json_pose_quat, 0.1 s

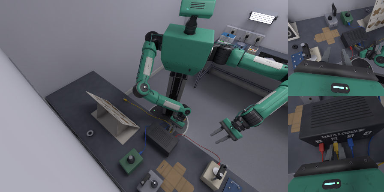R 503 64 893, 65 -27 -71, -38 -93 0, 15. L 585 301 1141, 43 -56 -71, -80 -60 0, 36. Base. Camera 1034 32 1879, -62 -22 -75, -34 94 1
{"right": {"position": [0.503, 0.064, 0.893], "rotation": [0.075, 0.908, -0.176, 0.373], "gripper": 0.015}, "left": {"position": [0.585, 0.301, 1.141], "rotation": [0.169, 0.827, -0.412, 0.342], "gripper": 0.036}, "base": [0.000, 0.000, 0.000]}

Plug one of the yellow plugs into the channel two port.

{"right": {"position": [0.512, 0.060, 0.893], "rotation": [0.074, 0.907, -0.175, 0.375], "gripper": 0.000}, "left": {"position": [0.586, 0.301, 1.140], "rotation": [0.169, 0.828, -0.412, 0.342]}}
